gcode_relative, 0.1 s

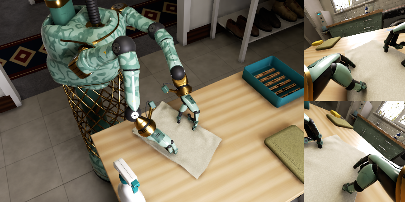R 433 -316 794, 11 22 -97, 90 -43 1, 35, tips 12 7 104, 13 71 105, 6 37 62. L 474 -195 792, -13 -46 -88, -96 28 0, 34, tips 13 -7 105, 13 -71 106, 5 -37 62. Camera 591 -831 1626, -25 63 -73, 95 31 -6

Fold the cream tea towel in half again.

T1 G91 G1 X0.0 Y0.0 Z0.0 A0.0 B0.0 C0.0 S34.8
T2 G91 G1 X0.0 Y0.0 Z0.0 A0.0 B0.0 C0.0 S10.9
T2 M100 (thumb) 0.2 -5.3 -1.0
T2 M100 (index) 0.1 5.3 -1.1
